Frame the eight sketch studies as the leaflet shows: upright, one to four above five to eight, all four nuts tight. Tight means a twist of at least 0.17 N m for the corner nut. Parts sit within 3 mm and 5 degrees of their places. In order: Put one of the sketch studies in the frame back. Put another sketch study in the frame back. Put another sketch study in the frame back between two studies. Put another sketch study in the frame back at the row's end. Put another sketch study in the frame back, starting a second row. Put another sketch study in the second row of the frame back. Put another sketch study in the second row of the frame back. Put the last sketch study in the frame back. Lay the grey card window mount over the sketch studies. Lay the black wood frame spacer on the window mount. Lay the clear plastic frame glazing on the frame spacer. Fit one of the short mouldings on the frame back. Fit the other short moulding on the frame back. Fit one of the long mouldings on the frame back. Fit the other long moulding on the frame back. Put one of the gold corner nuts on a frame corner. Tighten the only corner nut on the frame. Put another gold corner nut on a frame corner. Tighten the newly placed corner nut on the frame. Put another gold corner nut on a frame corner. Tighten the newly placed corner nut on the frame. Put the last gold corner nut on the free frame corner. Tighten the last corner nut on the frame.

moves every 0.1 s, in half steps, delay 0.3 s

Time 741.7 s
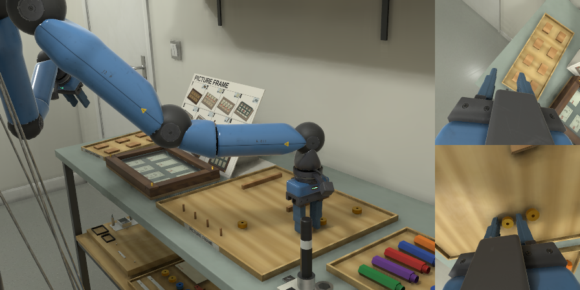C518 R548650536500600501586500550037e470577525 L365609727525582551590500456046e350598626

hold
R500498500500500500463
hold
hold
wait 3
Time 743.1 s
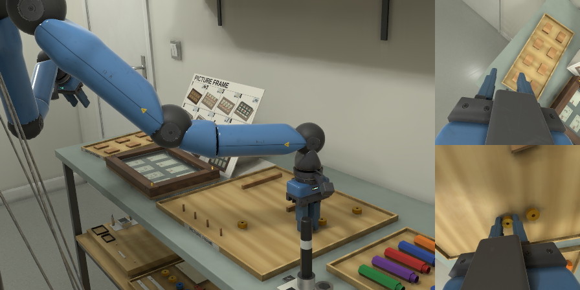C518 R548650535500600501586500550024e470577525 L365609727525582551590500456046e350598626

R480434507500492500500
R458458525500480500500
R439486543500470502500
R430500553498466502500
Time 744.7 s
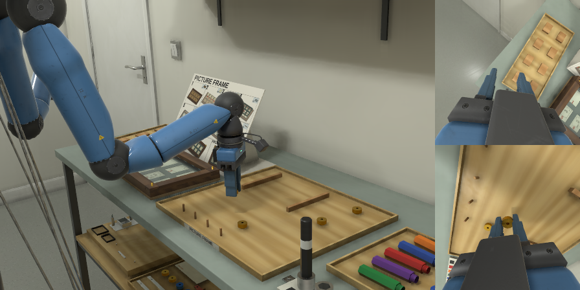C518 R502636566500600500530500596024e433596530 L365609727524582551590500456046e350598626

R423502548502466502500
R425502548500466502500
R427500546500466500500
R429498543500466500500
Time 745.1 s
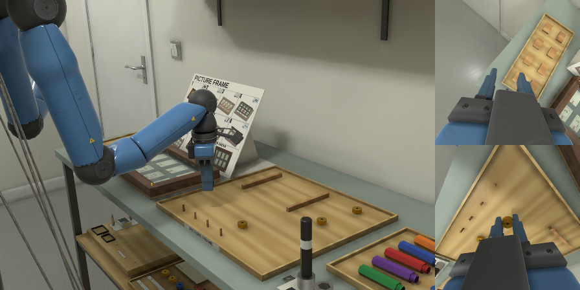C518 R485636576500600500503500600024e424598529 L365609727524582551590500456046e350598626

R429496541500466502500
R429496543502466502500
R427498546502466502500
R427500548500466500500
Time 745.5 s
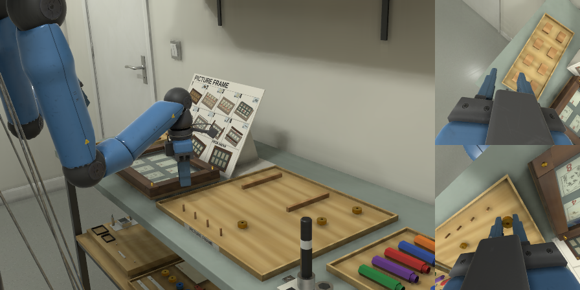C518 R468636587501600500477501597024e418599528 L365609727524582551590500456046e350598626

R431500547500468500500
R451508536500476502500
R473516518500488502500
R490512507
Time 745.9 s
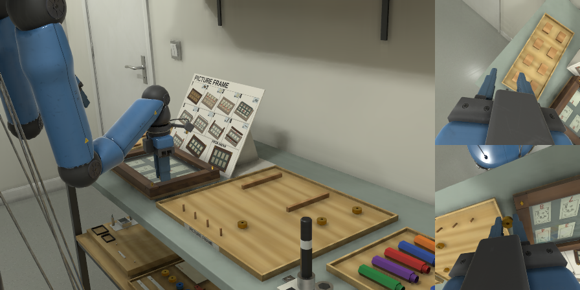C518 R452636597501600500452500588024e416599529 L365609727524582551590500456046e350598626

hold
hold
hold
R500500498500498500500
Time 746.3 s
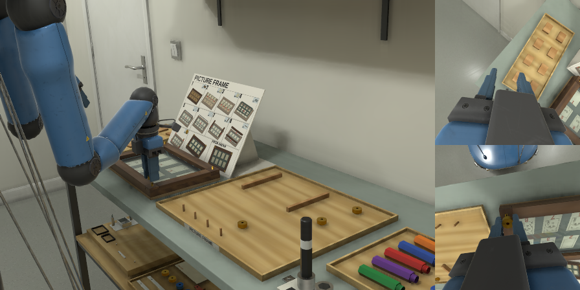C518 R445638602500600500442500581024e415599531 L365609727525582551590500456046e350598626

hold
R498502498502500500500
R498504496
R500506494
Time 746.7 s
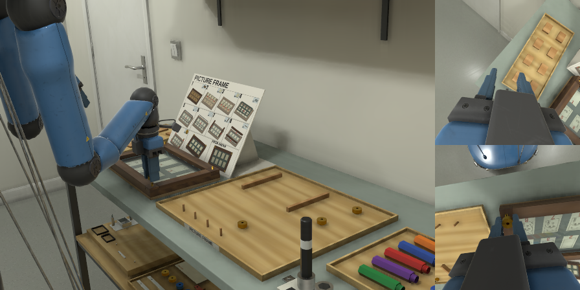C518 R445638602500600500441500581024e415599531 L365609727525582551590500456046e350598626

R500504496
R500502498
R500502498
hold
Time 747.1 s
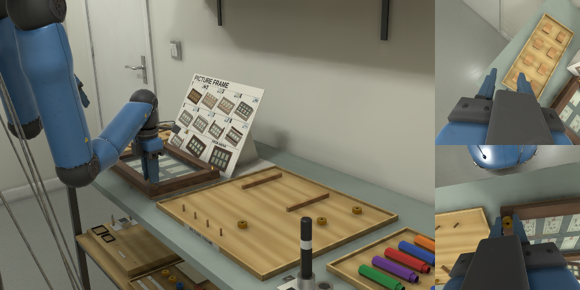C518 R445639601500600501441499581024e414599529 L365609727525582551590500456046e350598626

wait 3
R498500500
hold
R500502500
R500502500
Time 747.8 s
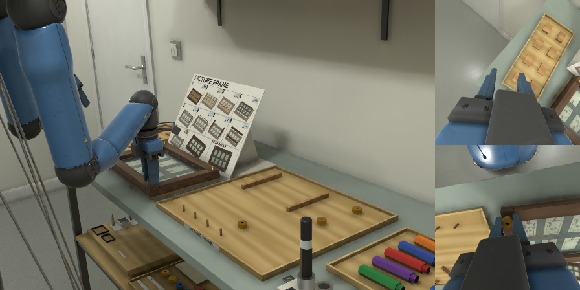C518 R445640601500600501442499581024e414599529 L365609727525582551590500456046e350598626

hold
R498502502
hold
R500502500
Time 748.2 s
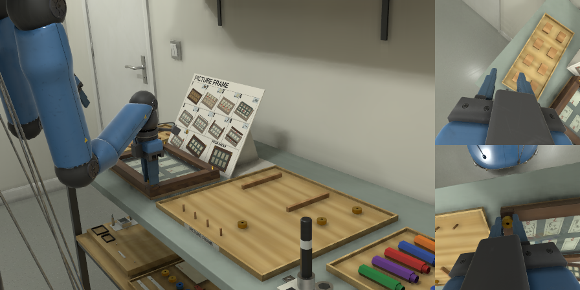C518 R444640601500600501442499581024e414599529 L365609727525582551590500456046e350598626

R500500500
hold
hold
hold
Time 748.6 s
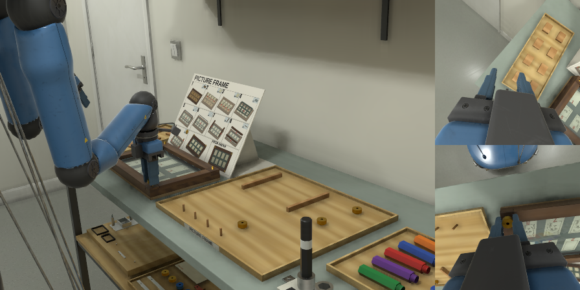C518 R444641601500600501441499581024e414599529 L365609727525582551590500456046e350598626

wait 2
R498498500500510500500
R498500500500528500500
R500502500502548500500
R500504500502566502500
R498502500500578502500
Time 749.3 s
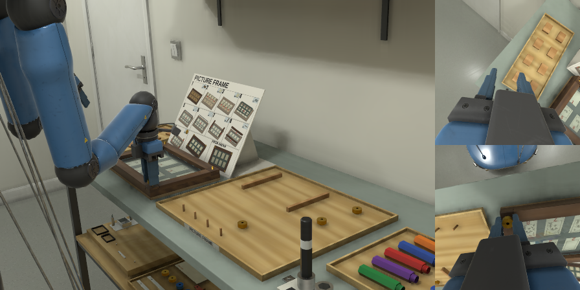C518 R444641601500600501444500583024e414599529 L365609727525582551590500456046e350598626

R498502500500582500500
R500502500500584500500
R500504500500584502500
R500504500500582502500
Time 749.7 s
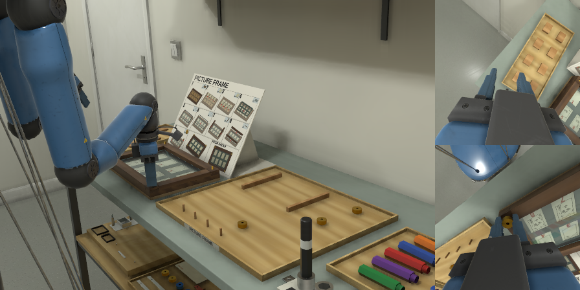C518 R444641601500600501489499599024e414599528 L365609727525582551590500456046e350598626

R500502500500582500500
R500502500500584500500
R498502500500584502500
R498502500500582502500
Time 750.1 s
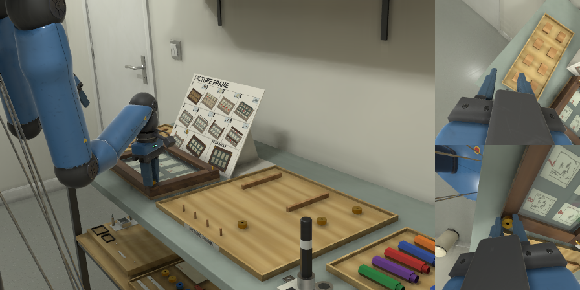C518 R445641601500600501550499586024e414599528 L365609727525582551590500456046e350598626

R498502500500582502500
R498502500500584502500
R498504500500582502500
R498502500500582502500
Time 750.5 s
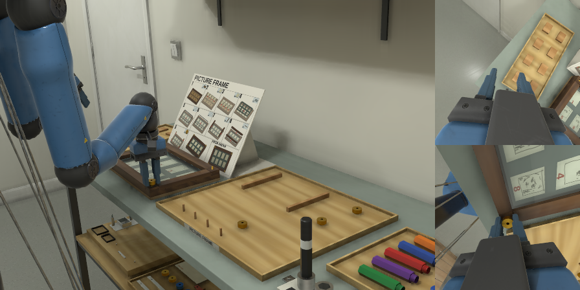C518 R445641601501600501592499539024e414599529 L365609727525582551590500456046e350598626

R498502500502584502500
R498502500502584502500
R498502500500582502500
R498502500500582502500
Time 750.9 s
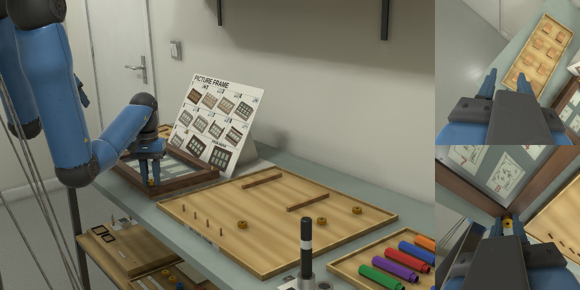C518 R445641601501600500597499476024e414599529 L365609727525582551590500456046e350598626

R498502500500582502500
R498502500500584502500
R498502500502584502500
R498502500502582502500
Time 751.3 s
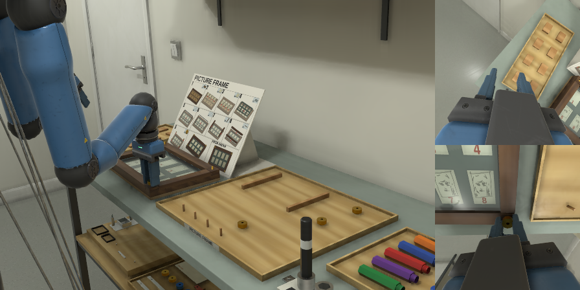C518 R445641601501600500563500423024e414599529 L365609727525582551590500456046e350598626

R498502500502582502500
R498502500502584502500
R498502500502584502500
R498502500500582502500
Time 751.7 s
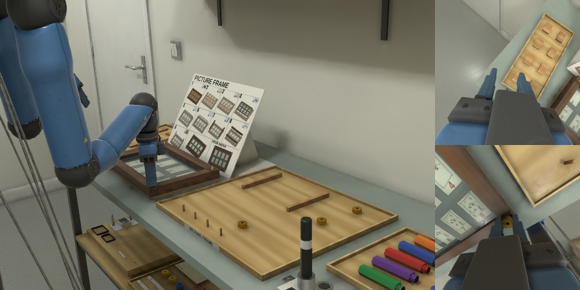C518 R445642601501600500504500400024e414599529 L365609727525582551590500456046e350598626

R498502500500582502500
R498502500502584500500
R498502500500584500500
R498502500500582502500
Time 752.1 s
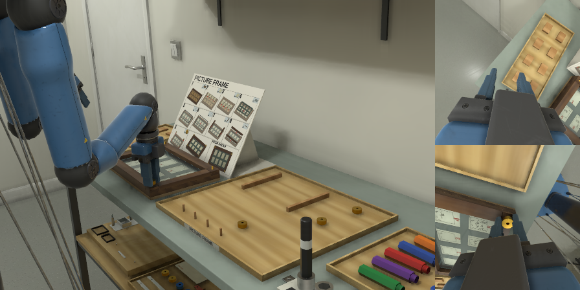C518 R445642601500600500444500417024e414599529 L365609727525582551590500456046e350598626

R498502500502572502500
R498502500500558502500
R498502500500536500500
R498504500500514500500
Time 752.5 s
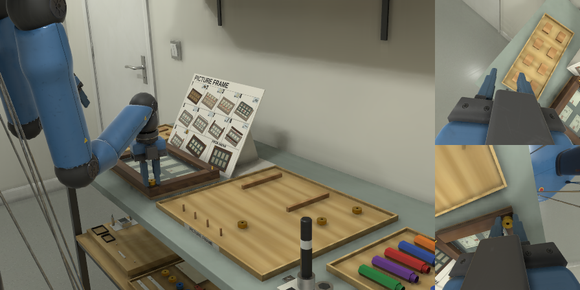C518 R445642601500600500405500468024e414599528 L365609727525582551590500456046e350598626

R498502500
hold
hold
R498502500500498500504
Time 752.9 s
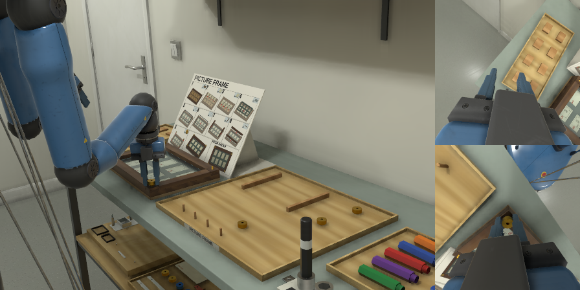C518 R445642601500600501400500497024e414599528 L365609727525582551590500456046e350598626

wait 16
R500500500500500500515
R500500500500500500514
hold
hold
hold
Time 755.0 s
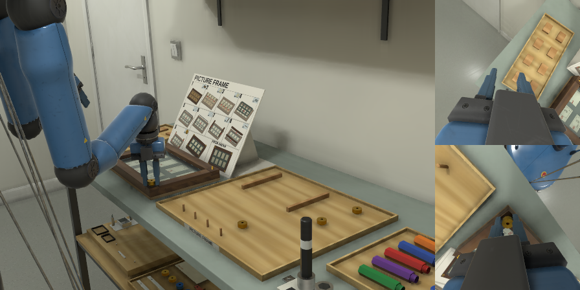C518 R445642601500600500400500497024e414599528 L365609727525582551590500456046e350598626

hold
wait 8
R500498500500494500500
R500500500500472500500
R500500500500450500500
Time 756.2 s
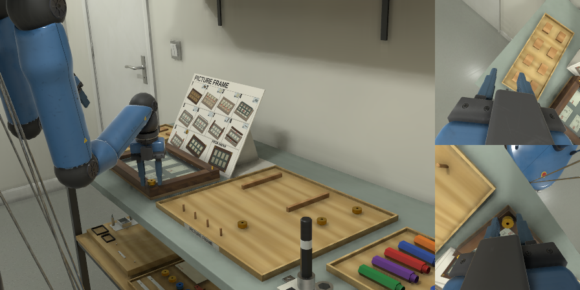C518 R445642601500600501400500497038e414599528 L365609727525582551590500456046e350598626

R500500500500442500500
R500500500500440500500
R500500498500440498500
R500498498500440498500
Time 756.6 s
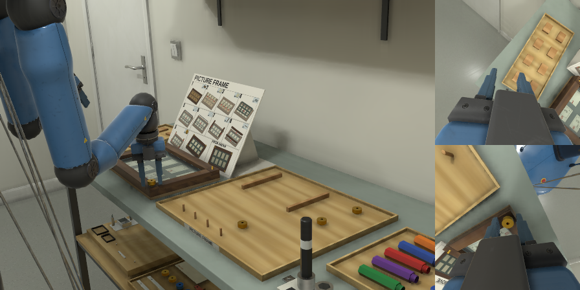C518 R445642601500600501403500476038e414599528 L365609727525582551590500456046e350598626

R498498500500440500500
R500500502500440500500
R500500500500440500500
R500500500500440500500
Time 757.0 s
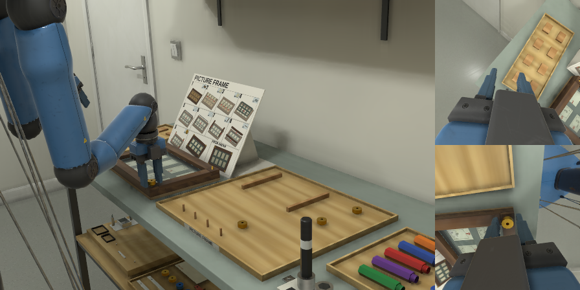C518 R445642601501600501424501435038e414599528 L365609727525582551590500456046e350598626

R500500500500440500500
R500500500500440500500
R500500498500442500500
R500498498500442498500
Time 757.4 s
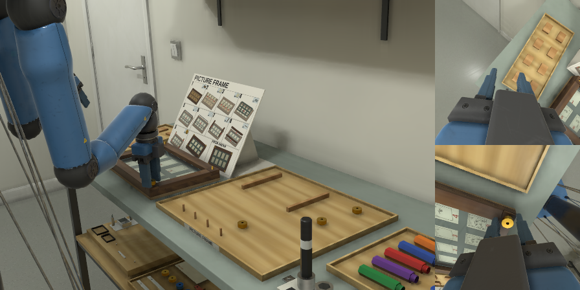C518 R445642601500600501461501408038e414599528 L365609727525582551590500456046e350598626

R500498500500440498500
R500500500500440500500
R500500500500440500500
R500500500500440500500
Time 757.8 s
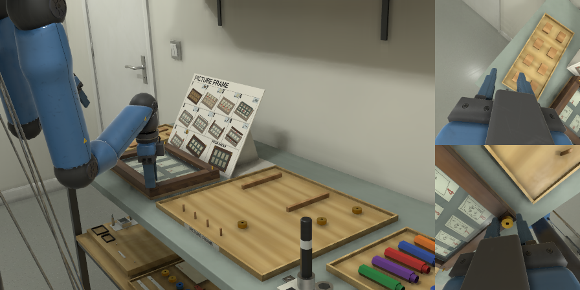C518 R445642601501600501506501400038e414599528 L365609727525582551590500456046e350598626

R500500500500440500500
R500500500500440498500
R500500500500440498500
R500498500498440500500
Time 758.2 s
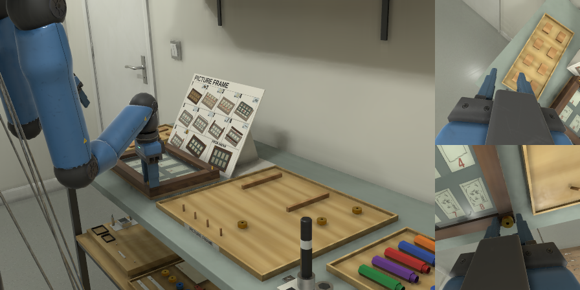C518 R445642601500600501551501414038e414599528 L365609727525582551590500456046e350598626

R500498500498442500500
R500500500500442500500
R500500498500440500500
R500500498500440500500
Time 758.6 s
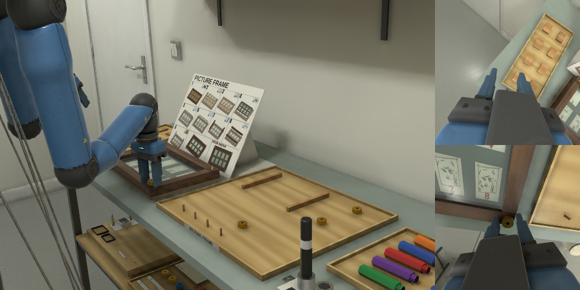C518 R445642601500600501584500446038e414599528 L365609727525582551590500456046e350598626

R500500500500446498500
R500500500500468498500
hold
hold
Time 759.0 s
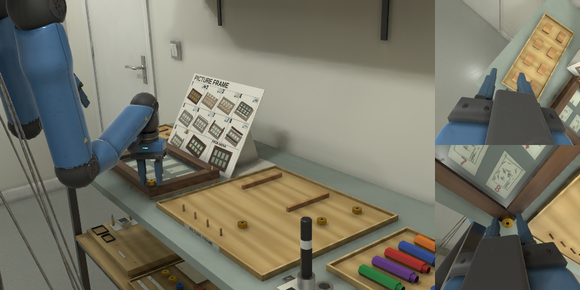C518 R445642601500600501599500489038e414599528 L365609727525582551590500456046e350598626

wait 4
R500500500500500500493
hold
hold
R500498500500500500504
R500498500500500500493
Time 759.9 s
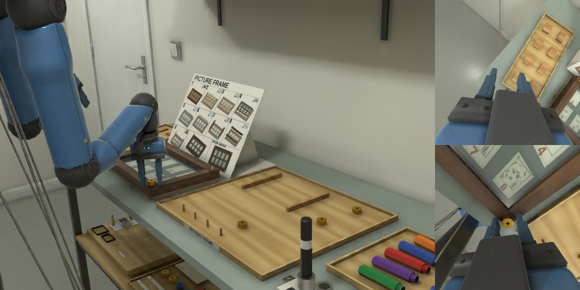C518 R445642601500600501600500503038e414599528 L365609727525582551590500456046e350598626

hold
R500500498500500500493
R500500498500500500504
R500500500
R500500500500500500493
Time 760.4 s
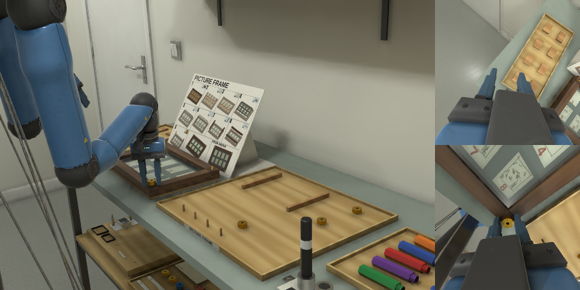C518 R445642601500600501600500503031e414599529 L365609727525582551590500456046e350598626

hold
hold
R500500500500500500504
hold
R500500500500500500504
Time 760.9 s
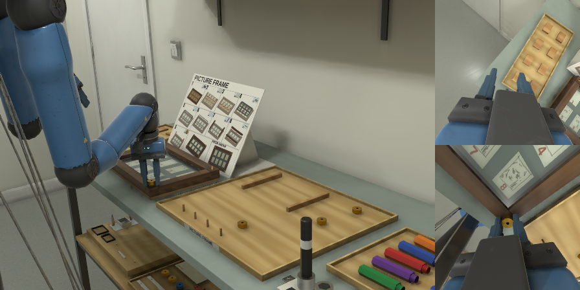C518 R445642601500600501600500503025e414599528 L365609727525582551590500456046e350598626

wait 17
R500500500500504500500
R500500500500514500500
R500500500500524500500
R500500500502530502500
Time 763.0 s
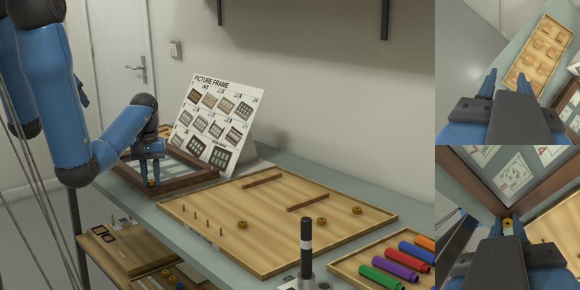C518 R445642601500600501600500503024e414599528 L365609727525582551590500456046e350598626

R500500500502530502500
R500500500500530500500
R500500500500530500500
R500500500500530500500
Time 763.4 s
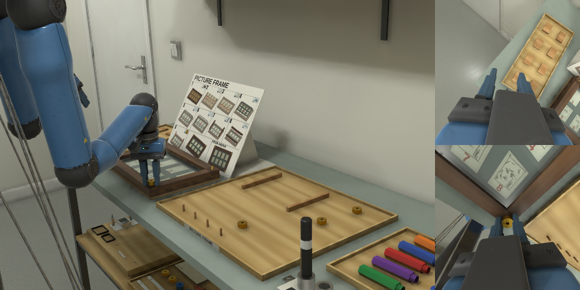C518 R445642601500600501599500487024e414599528 L365609727525582551590500456046e350598626

R500500500500530500500
R500500500500530500500
R500500500500530500500
R500500500500530502500
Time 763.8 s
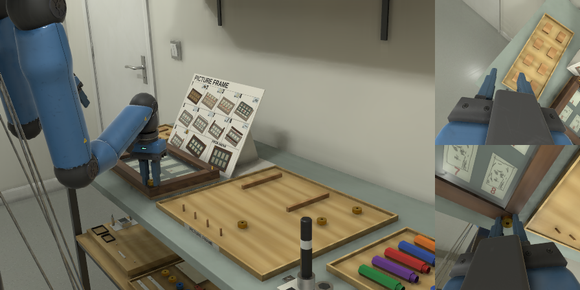C518 R445642601500600501593500465024e414599528 L365609727525582551590500456046e350598626

R500500500500530502500
R500500500500530500500
R500500500500530500500
R500500500500530500500
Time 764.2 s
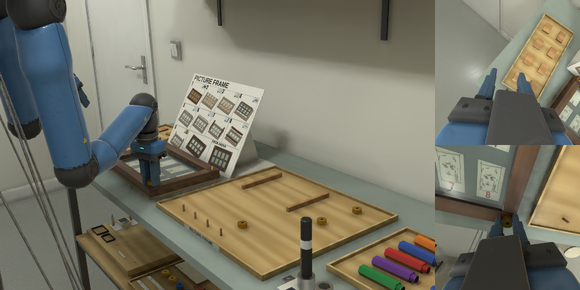C518 R445642601500600501583500444024e414599528 L365609727525582551590500456046e350598626

R500500500500530500500
R500500500500528500500
R500500500500526500500
R500500500500516500500
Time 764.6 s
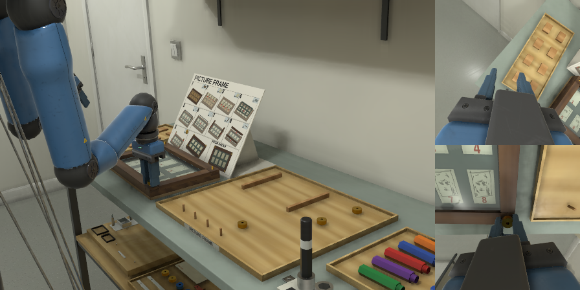C518 R445642601501600501567500426024e414599528 L365609727525582551590500456046e350598626

hold
hold
R500500500500506500500
R500500500500530500500
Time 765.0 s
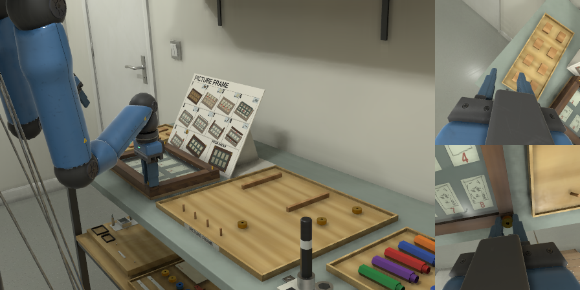C518 R445642601501600501553500415024e414599528 L365609727525582551590500456046e350598626

R500500500500554502500
R500500500500566502500
R500500500500566500500
R500500500500566500500
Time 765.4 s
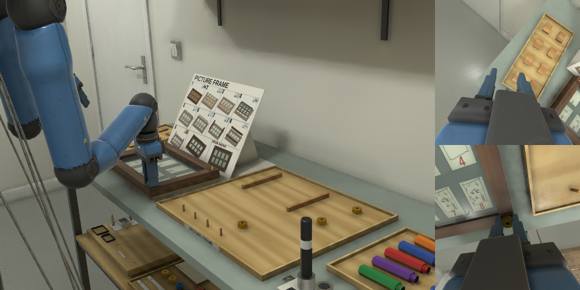C518 R445642601501600501544500410024e414599528 L365609727525582551590500456046e350598626

R500500500502566500500
R500500500502566500500
R500500500500566500500
R500500500500566500500
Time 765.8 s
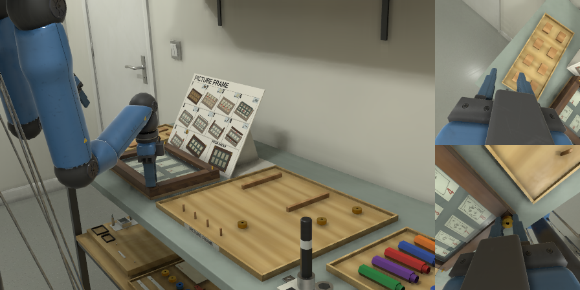C518 R445642601500600500494500400024e414599528 L365609727525582551590500456046e350598626

R500500500500566502500
R500500500500566502500
R500500500500566500500
R500500500500566500500
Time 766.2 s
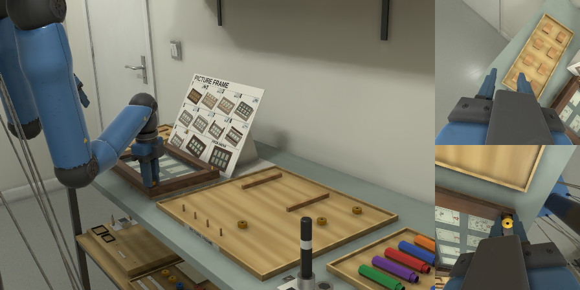C518 R445642601501600500446501416024e414599528 L365609727525582551590500456046e350598626

R500500500500566500500
R500500500500560500500
R500500500500534500500
R500500500500510500500
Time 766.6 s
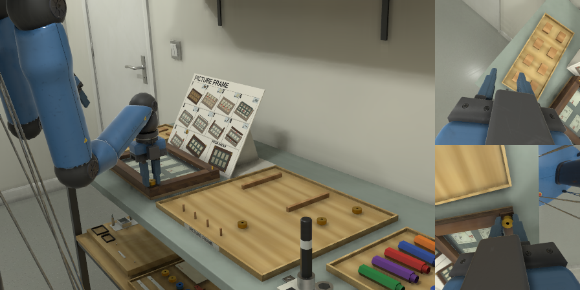C518 R445642601500600500412500453024e414599528 L365609727525582551590500456046e350598626

hold
hold
R500500500500500500514
hold
